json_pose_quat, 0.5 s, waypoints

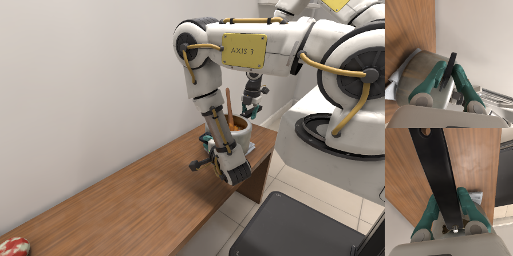R 402 -219 108, 0 0 -100, -100 1 0, 26. L 400 81 111, 86 -49 -17, 15 -9 98, 9. Camera 54 533 488, 59 -64 -49, -74 -67 -1
{"right": {"position": [0.402, -0.219, 0.108], "rotation": [0.002, 0.704, -0.710, -0.001], "gripper": 0.026}, "left": {"position": [0.400, 0.081, 0.111], "rotation": [0.556, 0.662, 0.385, 0.323], "gripper": 0.009}}

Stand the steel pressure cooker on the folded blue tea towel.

{"right": {"position": [0.402, -0.219, 0.109], "rotation": [0.001, 0.706, -0.708, 0.001], "gripper": 0.054}, "left": {"position": [0.400, 0.080, 0.111], "rotation": [0.555, 0.663, 0.386, 0.322], "gripper": 0.051}}
